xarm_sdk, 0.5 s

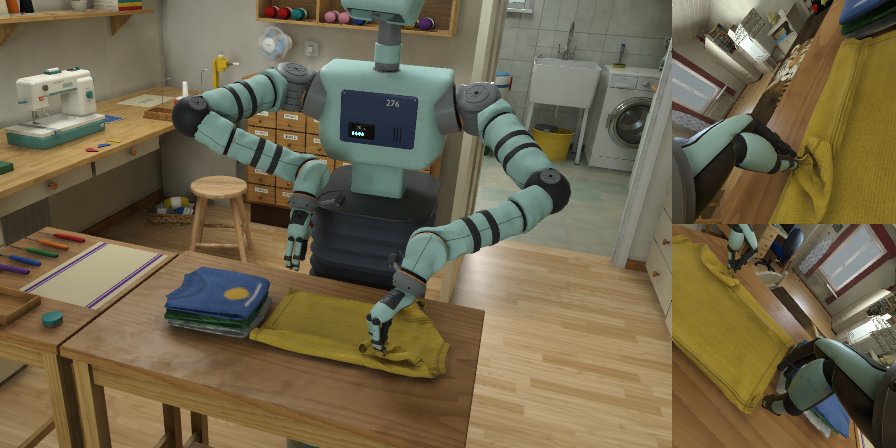R 358 -105 92, 0 0 -100, 100 -3 0, 36, tips 12 15 105, 18 64 106, 4 63 105. L 549 121 48, 3 -1 -100, -86 50 -3, 0, tips 12 -33 106, 17 -42 105, 2 -39 106. Base. Camera 1459 247 689, -89 -22 -40, -26 96 5
right.set_servo_cartesian([357.9, -105.4, 92.1, 180.0, -0.1, 88.2])
right.set_gripper_position(382)
right.move_thumb(12.5, 14.7, 104.6)
right.move_index(17.6, 63.6, 105.6)
right.move_middle(3.5, 63.5, 105.1)
left.set_servo_cartesian([548.7, 121.1, 47.7, -178.0, 0.2, -120.2])
left.set_gripper_position(0)
left.move_thumb(12.1, -33.2, 105.7)
left.move_index(16.8, -42.2, 105.5)
left.move_middle(2.0, -38.8, 105.7)
base.move(0.0, 0.0, 0.0)

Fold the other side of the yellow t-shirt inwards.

right.set_servo_cartesian([358.0, -105.4, 92.0, 180.0, -0.1, 88.2])
right.set_gripper_position(383)
right.move_index(17.6, 62.9, 106.2)
right.move_middle(3.6, 63.3, 105.0)
left.set_servo_cartesian([538.8, 126.2, 60.9, -174.1, 0.1, -114.2])
left.move_thumb(14.2, -52.6, 98.4)
left.move_index(16.6, -29.7, 100.1)
left.move_middle(4.1, -32.0, 102.6)
